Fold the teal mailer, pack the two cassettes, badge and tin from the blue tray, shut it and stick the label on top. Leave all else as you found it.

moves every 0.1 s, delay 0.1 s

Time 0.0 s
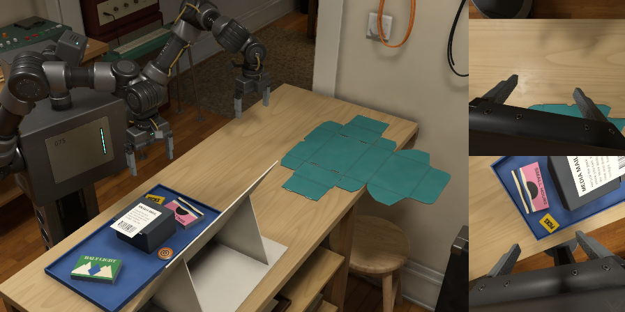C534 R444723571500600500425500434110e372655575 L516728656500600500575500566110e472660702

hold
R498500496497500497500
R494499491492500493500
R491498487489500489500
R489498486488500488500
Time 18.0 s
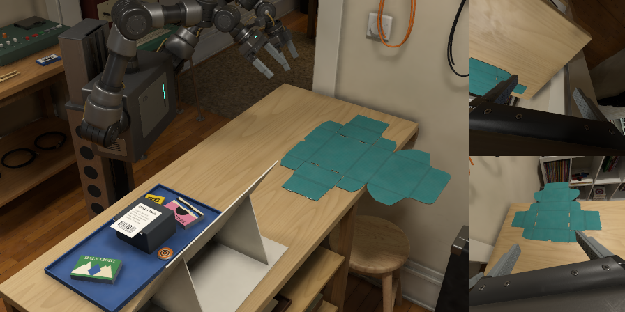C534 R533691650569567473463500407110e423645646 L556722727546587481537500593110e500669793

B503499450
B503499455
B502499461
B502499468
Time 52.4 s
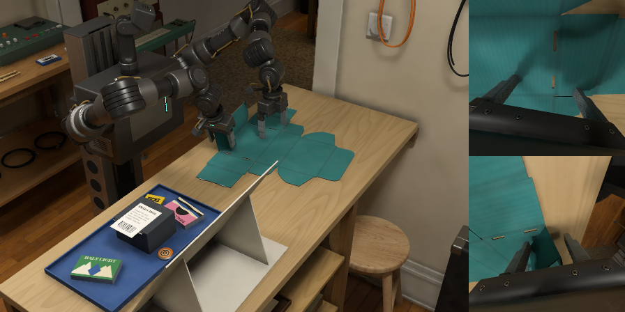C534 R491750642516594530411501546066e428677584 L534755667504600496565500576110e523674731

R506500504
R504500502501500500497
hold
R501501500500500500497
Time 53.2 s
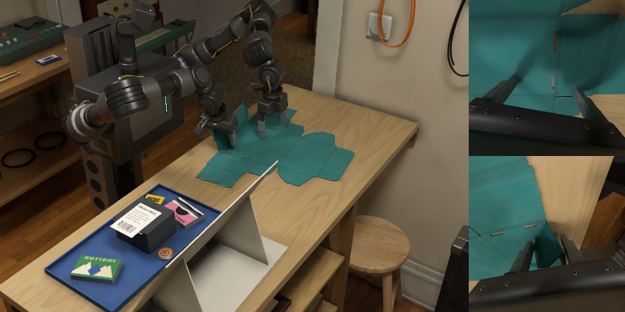C534 R493750643516594530411500546055e430677585 L534755667504600496565500576110e523674731

hold
R501500499500500500497
hold
R501501500500500500497
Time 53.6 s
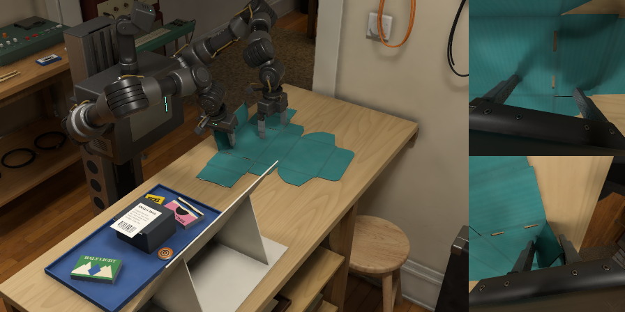C534 R493750643516594530411500546049e430677585 L534755667504600496565500576110e523674731

hold
R501501500500500500497
hold
R501501499500500501497
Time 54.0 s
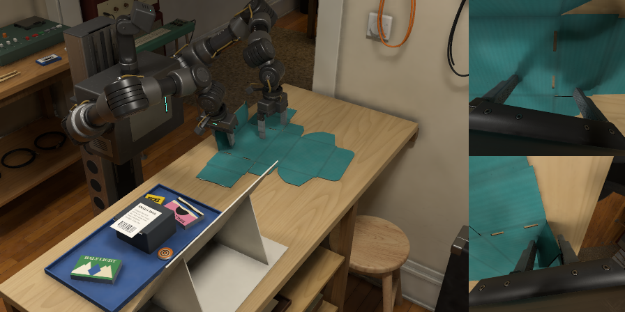C534 R493750643516594530411501546043e430677585 L534755667504600496565500576110e523674731

hold
R501501499501500500497
hold
R500501499500499500497
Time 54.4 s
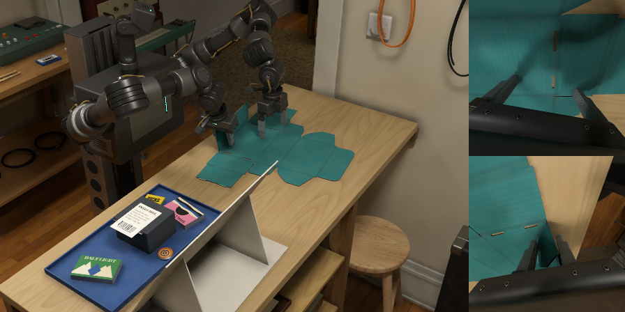C534 R493750643516594531411500546037e430677585 L534755667504600496565500576110e523674731

hold
R501500500500500500497
hold
R501500500500500500497
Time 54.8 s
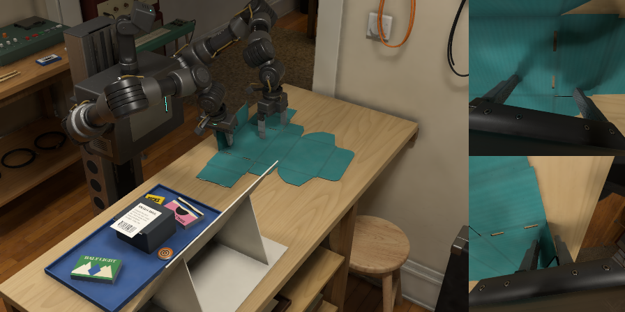C534 R493750643516594530411501546032e429677585 L534755667504600496565500576110e523674731

hold
R501501500500500501497
hold
R501501499500500500497
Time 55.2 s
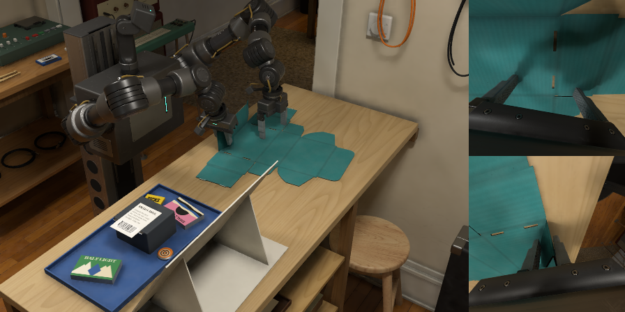C534 R493750643516594530411500546026e430677585 L534755667504600496565500576110e523674731

hold
R501501499500500500497
hold
R501501500501500501497
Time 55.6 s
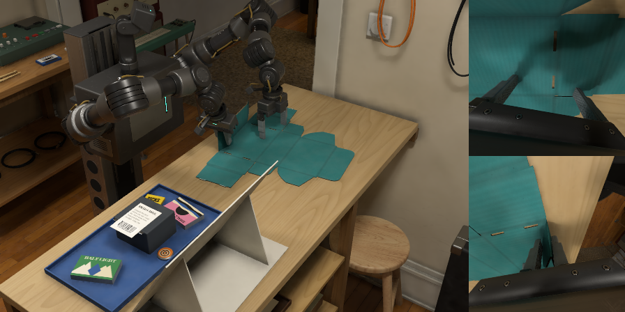C534 R493750643516594530411501546020e430677585 L534755667504600496565500576110e523674731

Re498497501
R501501499500500500497
hold
R502500499500500500497
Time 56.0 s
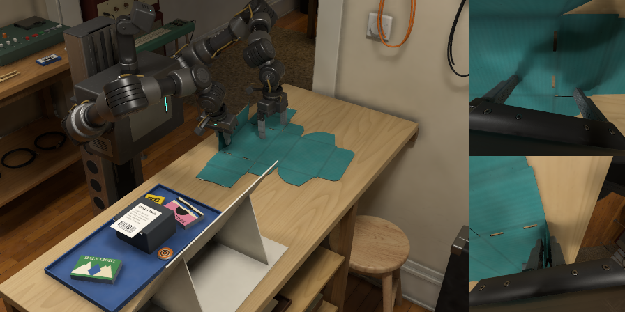C534 R493750643516594530411500546015e429676586 L534755667504600496565500576110e523674731

hold
R502500499500500500497
hold
R503500499500500499497
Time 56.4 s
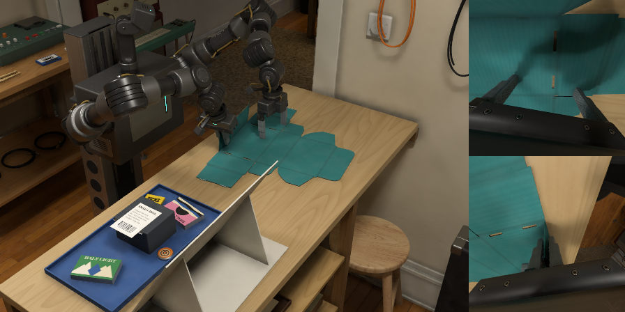C534 R493750643515594531411499545009e429676586 L534755667504600496565500576110e524674731

hold
hold
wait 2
R503500499500500499513
hold
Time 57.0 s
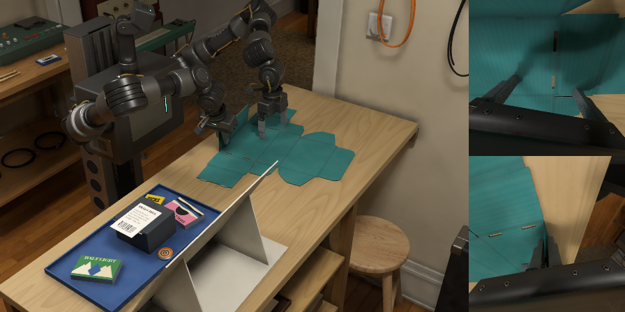C534 R492750643515594531411499545008e429676585 L534755667504600496564500577110e524674731

hold
L500507500
R501501500500500500519
hold
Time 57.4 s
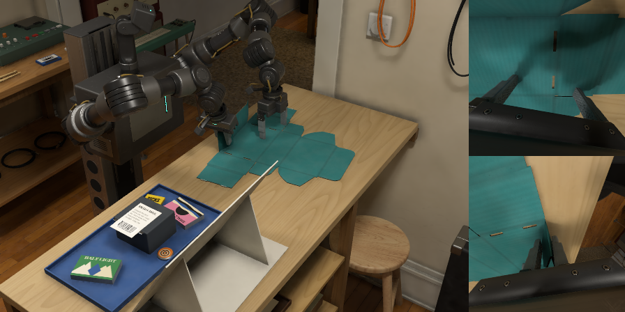C534 R493750643516594531411500546028e429676585 L534755667504600496564500577110e523674731

hold
hold
R499501498500500500516
R495501493
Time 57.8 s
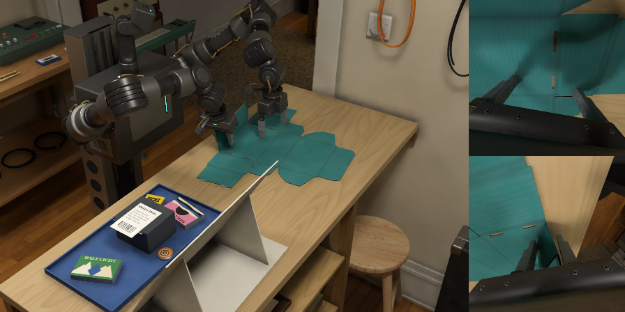C534 R493750643516594531411500546047e429676585 L534755667504600496564500577110e523674731

R491501489500500500518
R490501488
R491501486
R494501482
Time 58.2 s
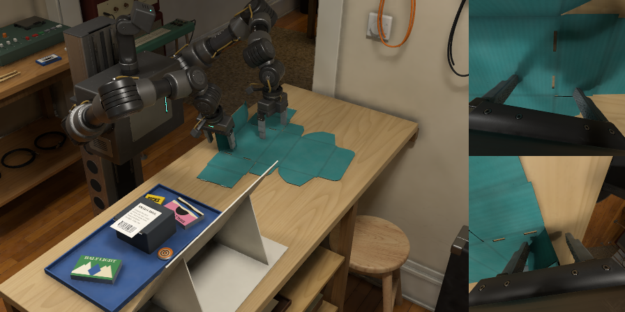C534 R489750639516594530411500546072e425677581 L534755667504600496564500577110e523674731

R490501480
R482500481
R481500487
R489500493
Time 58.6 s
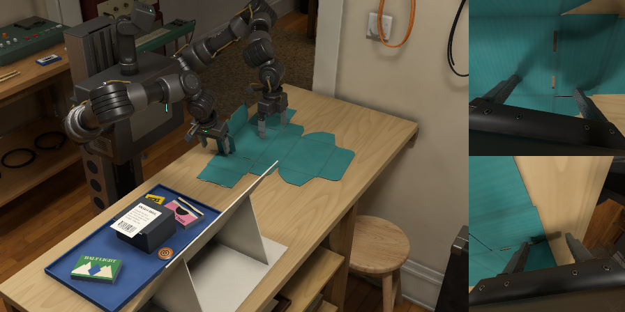C534 R483750632516594531411500546072e417677575 L534755667504600496564500577110e524674731

hold
hold
hold
R499492496500505502500
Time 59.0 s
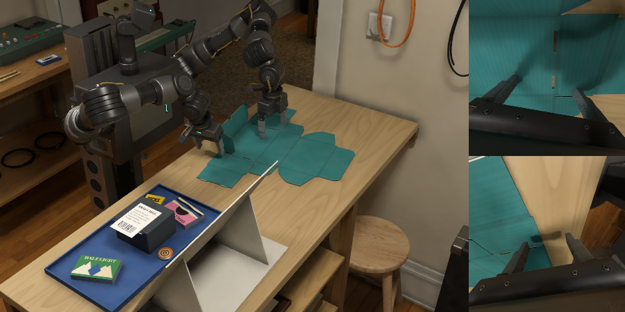C534 R481750631516594530411500546072e417677575 L534755667504600496564500577110e523674731

R498484493499511503505
R498480491499514503500
R498480491499514503500
R499480490500513504497
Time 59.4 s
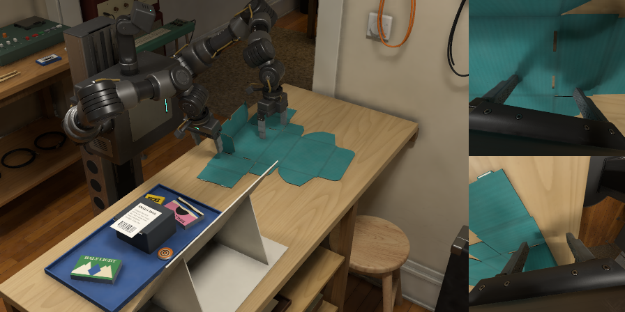C534 R480744628517595527419498558077e413674576 L534755667504600496564500577110e523674731

R498480491500513504500
R498481491499514504500
R499483491499514503504
R508489493499515504500
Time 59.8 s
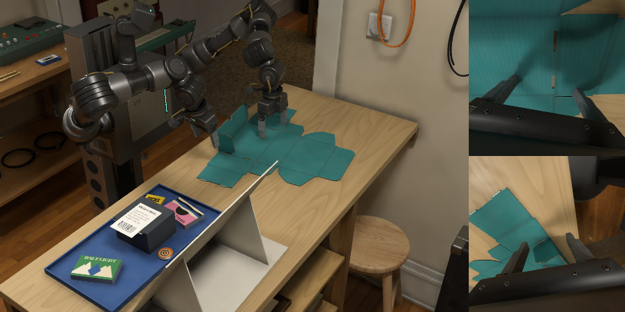C534 R479736625517596524431494573074e410669578 L534755667504600496564500577110e523674731

R518496493499516504507
R524501494499516505500
R525502495499516504500
R524501495499516504500
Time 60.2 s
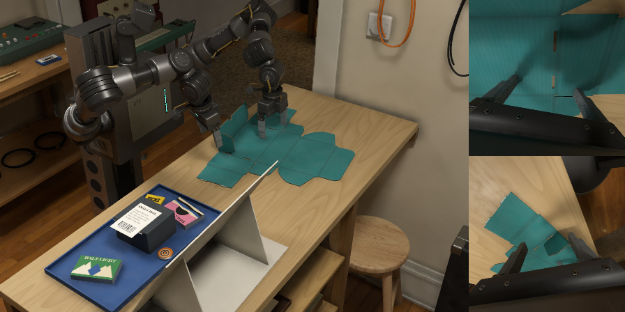C534 R486734622516597520449491586081e416668584 L534755667504600496564500577110e523674731

R524501495499516504505
R523502495499516504500
R524502495499516504503
R524501495499516504500
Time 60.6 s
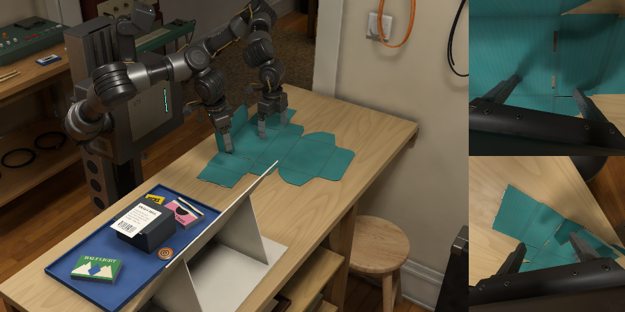C534 R495734620514598515471489595089e425668591 L534755667504600496564500577110e523674731

R524500496499517504503
R524501496498517504500e520499527
R524502495498516504500
R522507495499516503500
